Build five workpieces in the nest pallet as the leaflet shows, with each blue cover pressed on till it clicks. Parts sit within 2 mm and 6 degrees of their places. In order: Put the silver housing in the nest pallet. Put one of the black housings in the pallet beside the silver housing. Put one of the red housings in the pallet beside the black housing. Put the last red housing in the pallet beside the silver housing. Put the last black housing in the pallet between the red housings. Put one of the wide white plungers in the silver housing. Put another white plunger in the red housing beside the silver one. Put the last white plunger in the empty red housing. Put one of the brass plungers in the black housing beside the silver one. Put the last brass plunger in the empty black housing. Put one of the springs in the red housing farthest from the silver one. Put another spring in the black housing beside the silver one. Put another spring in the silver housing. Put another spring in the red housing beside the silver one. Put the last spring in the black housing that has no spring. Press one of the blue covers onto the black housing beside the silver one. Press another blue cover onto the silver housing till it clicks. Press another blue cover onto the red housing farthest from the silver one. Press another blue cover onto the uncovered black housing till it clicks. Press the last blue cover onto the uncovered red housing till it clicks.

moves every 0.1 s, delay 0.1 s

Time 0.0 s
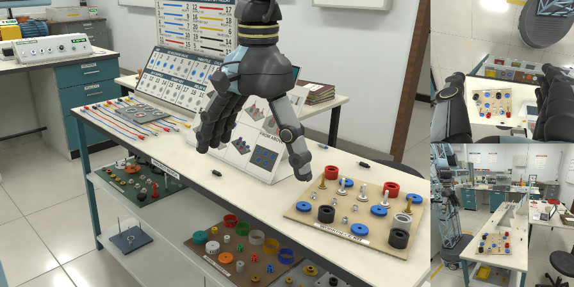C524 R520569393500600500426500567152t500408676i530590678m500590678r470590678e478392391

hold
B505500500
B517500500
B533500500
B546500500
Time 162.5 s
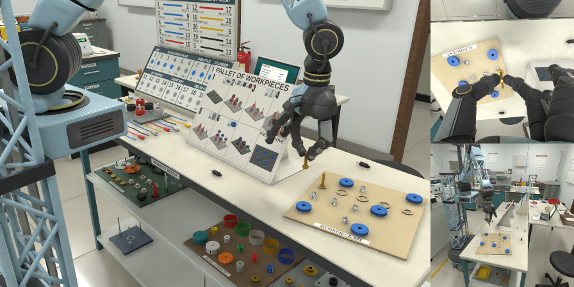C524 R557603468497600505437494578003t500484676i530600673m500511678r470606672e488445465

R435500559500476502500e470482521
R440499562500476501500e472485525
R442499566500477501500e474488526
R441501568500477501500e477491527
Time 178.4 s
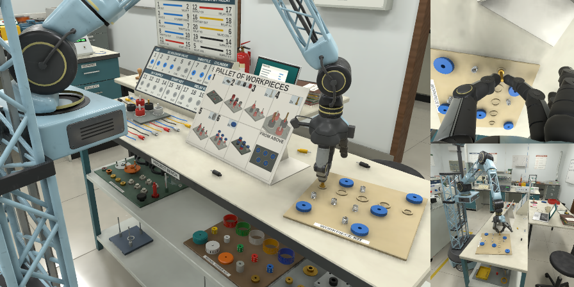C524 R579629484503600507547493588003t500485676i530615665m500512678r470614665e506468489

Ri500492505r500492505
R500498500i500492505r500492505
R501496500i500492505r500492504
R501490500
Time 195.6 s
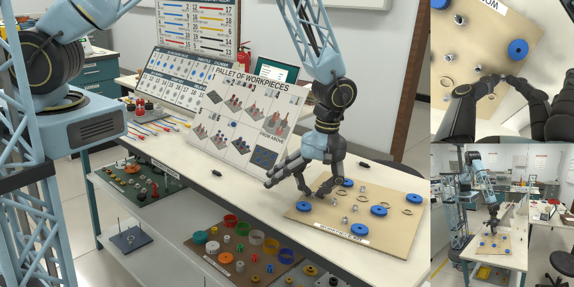C524 R570635471494600501402494521011t500483676i530625657m500518678r470624657e512469455

Rt500504498i500495505m500493497r500497502
Ri500493506m500492496r500493506
Rt500506498i500493506m500491497r500492506
Ri500492506r500492506
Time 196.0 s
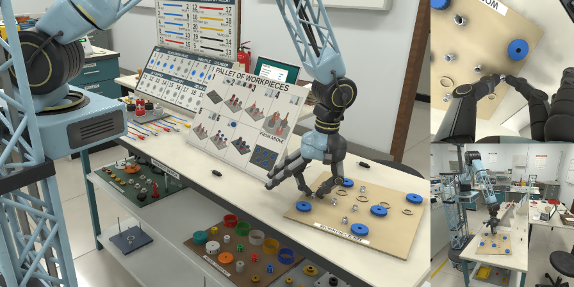C524 R570635471494600501402494521009t500484676i530620661m500517678r470620661e512469455

Ri500492506r500492506
Rt500505498i500492506r500492505
Ri500492505r500492505
R500497500i500493504r500492505
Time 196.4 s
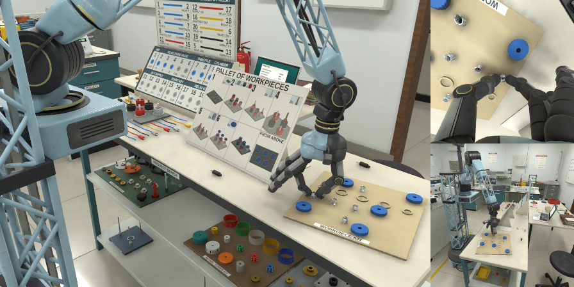C524 R570635471494600501402494521009t500484676i530611668m500517678r470610668e512469455

R500494500i500495503r500492505
R500488500i500494503r500493504
R500482500
R500475500
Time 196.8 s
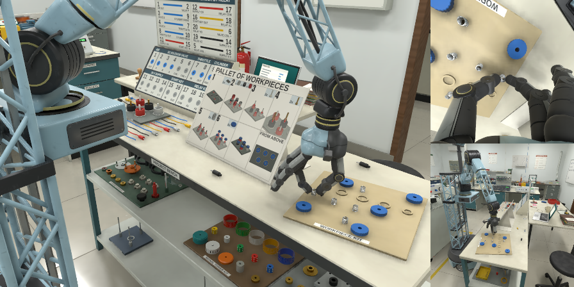C524 R570632471494600501402494521009t500485676i530605671m500517678r470602673e511468455

R499471499i500497501
R498465500
R493462503e478475502
R481465511e474473507
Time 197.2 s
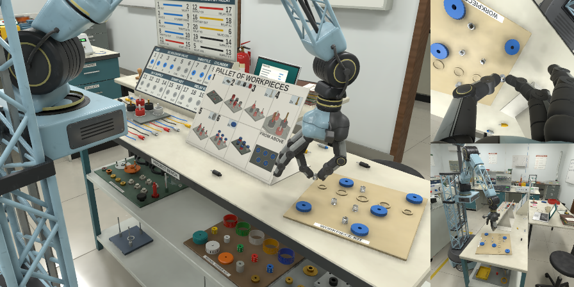C524 R570618471494600501402494521009t500485676i530600673m500517678r470600674e504460454

R467474519500499500500e472472510
R453485525e472474513
R444492530500498501500e473476517
R439496540e474479523
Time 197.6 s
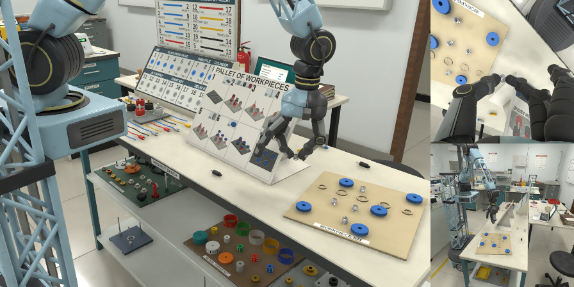C524 R557609477495600501402495520009t500485676i530600673m500517678r470600674e493448458

R439497548500498501500e474481527
R441498552500498501500e476485530
R444499552500497501500e479488530
R446500553e480490531
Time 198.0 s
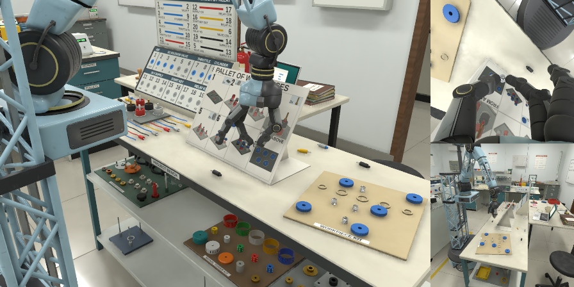C524 R529608499495600501402494517009t500485676i530600673m500517678r470600674e481440469

R446501554501497501500e480493532
R447500553501497501500e480494531
R448500551500497501500e481495530
R450499552500497501500e480496530
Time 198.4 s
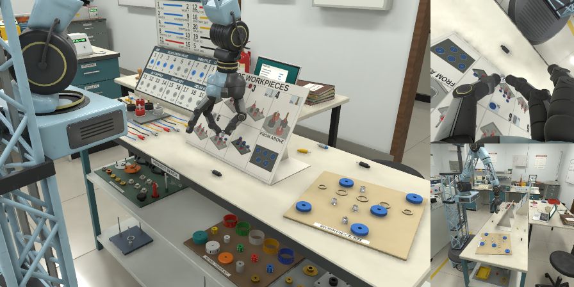C524 R507608521494600501401494513008t500485676i530600673m500517678r470600674e472436483

R451498554501497501500
R452497556501497500500
R454497556500497500500
R455499557500497501500
